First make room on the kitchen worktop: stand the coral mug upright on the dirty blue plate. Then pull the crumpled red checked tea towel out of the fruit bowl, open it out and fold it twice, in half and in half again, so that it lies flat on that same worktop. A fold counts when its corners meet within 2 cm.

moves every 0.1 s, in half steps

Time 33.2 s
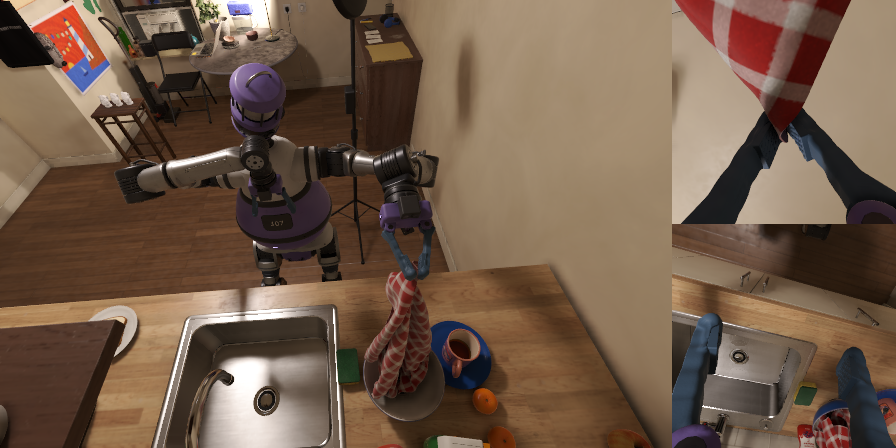C551 R442672402500600500600500506100e364631394 L526612312507524403600502507002e551651419

L483380521469510496500
L483382521470508499500
L478382522472510500500e478466500
L477384521472510500500e475460498
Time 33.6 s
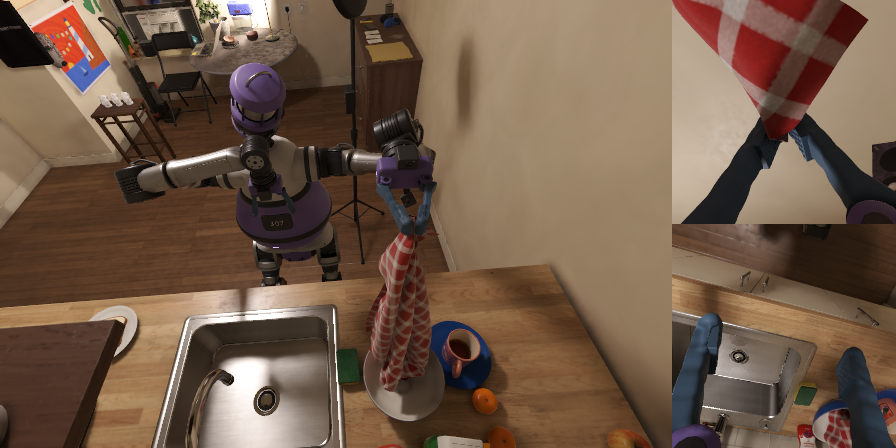C551 R443672402500600500600500506100e364631394 L522586317499503400600501500002e547644418

L477384521474510500500e469462496
L473386519474510500500e464462494
L463396517476510501500
L450406517478508502500
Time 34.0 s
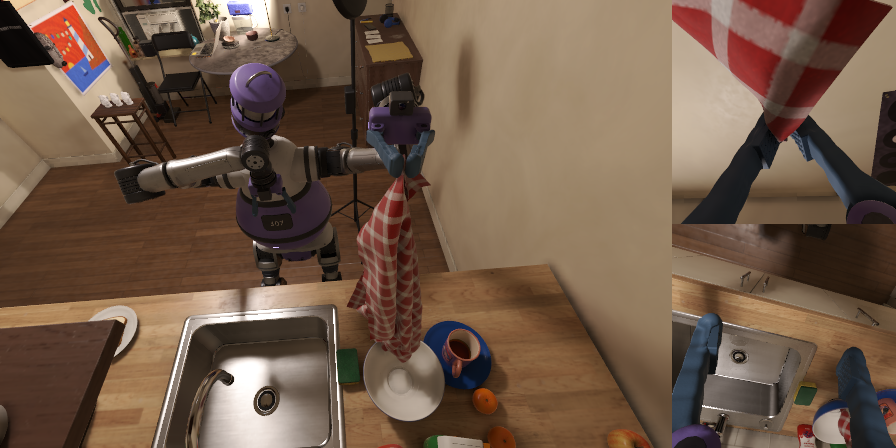C551 R443672402500600500600500506100e364631394 L516561321492484402600501492002e539636417

L436422515482508501500
L424438512485506500500
L416458510489504500500
L413474508493504501500
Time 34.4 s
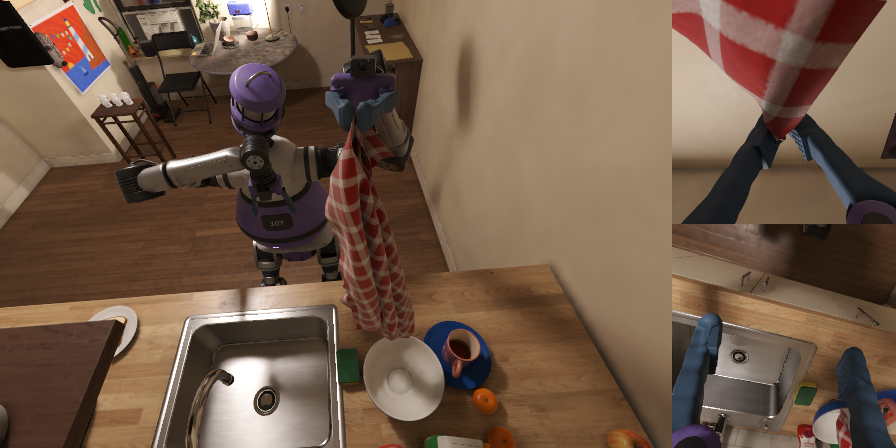C551 R442672402500600500600500506100e364631394 L500547324487474404599500487002e528629415

L412482505497504501500e460478497
L412484505498504499500e457476500
L411486507497504501500
L412486505497504501500
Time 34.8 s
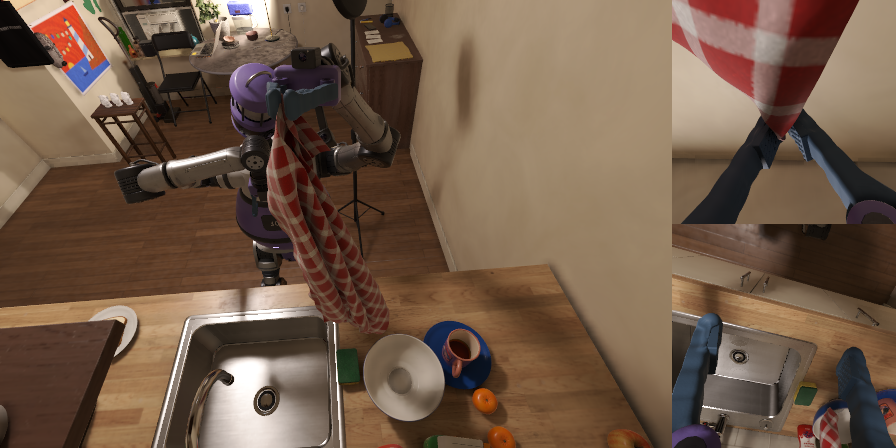C551 R442672402500600500600500506100e364631394 L480543325484471405599501484002e519624413

L412486504
L412486505498504499500
L413486506497504501500
L416486505497504501500
